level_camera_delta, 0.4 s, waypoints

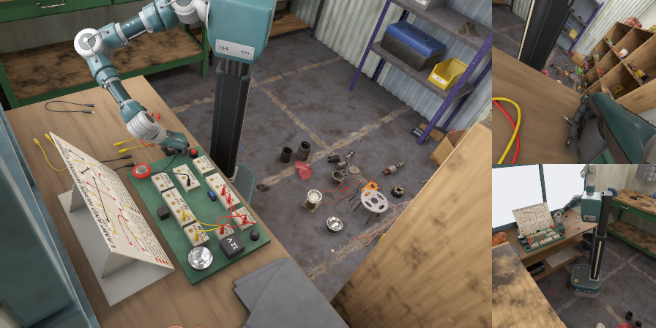R -119 1010 928, 7 100 3, 92 -8 39, 1, tips 18 35 105, 19 57 107, 7 44 69, -10 40 61, -21 40 55. Base. Camera 1791, 10 74 67, 99 -14 0

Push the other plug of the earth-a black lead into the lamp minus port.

R500501499500500500499t500507498i501494498m500501495r500501495l500501496 B500500499
